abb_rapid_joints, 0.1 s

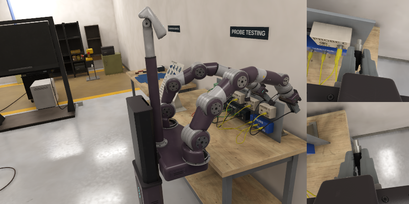R joints -4 29 15 65 -3 38 5, 663 -159 328, 55 1 -84, 0 -100 -1, 13. L joints -18 18 36 58 -31 26 41, 661 39 328, 72 0 -69, 0 -100 -1, 13. Torso joints 735. Base. Camera -334 -1014 867, 24 90 -35, 95 -29 -10
T_ROB_R: MoveAbsJ [-3.8,28.7,14.9,64.6,-2.8,38.4,5.3], vmax, fine, tool0;
T_ROB_R: g_MoveTo 13.2;
T_ROB_L: MoveAbsJ [-18.5,18.0,35.9,58.3,-30.8,26.4,40.9], vmax, fine, tool0;
T_ROB_L: g_MoveTo 13.1;
Set_torso [734.7];
Set_base [0.0,0.0,0.0];

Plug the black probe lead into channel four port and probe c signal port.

T_ROB_R: MoveAbsJ [-3.6,28.6,15.0,64.6,-2.7,38.4,5.1], vmax, fine, tool0;
T_ROB_R: g_MoveTo 0.2;
T_ROB_L: MoveAbsJ [-18.6,18.0,35.9,58.2,-30.9,26.5,41.0], vmax, fine, tool0;
T_ROB_L: g_MoveTo 0.2;
Set_base [-0.1,44.2,-0.1];
